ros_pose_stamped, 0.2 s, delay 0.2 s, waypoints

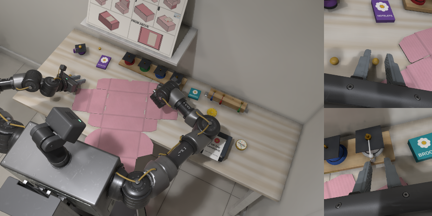R 678 -177 831, 77 -5 -64, -6 -100 0, 25. L 546 294 817, 77 -22 -60, -27 -96 0, 28. Camera -146 -412 2138, 46 16 -87, 38 -93 3
right_pose: {position: {x: 0.6778, y: -0.1772, z: 0.8312}, orientation: {x: 0.905, y: -0.028, z: 0.424, w: 0.013}}
right_gripper: {position: 0.0246}
left_pose: {position: {x: 0.5460, y: 0.2940, z: 0.8171}, orientation: {x: 0.885, y: -0.124, z: 0.444, w: 0.062}}
left_gripper: {position: 0.0282}

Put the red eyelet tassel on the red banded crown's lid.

right_pose: {position: {x: 0.6670, y: -0.2571, z: 0.8312}, orientation: {x: 0.906, y: -0.029, z: 0.422, w: 0.012}}
right_gripper: {position: 0.0237}
left_pose: {position: {x: 0.5457, y: 0.2932, z: 0.8176}, orientation: {x: 0.885, y: -0.129, z: 0.444, w: 0.064}}
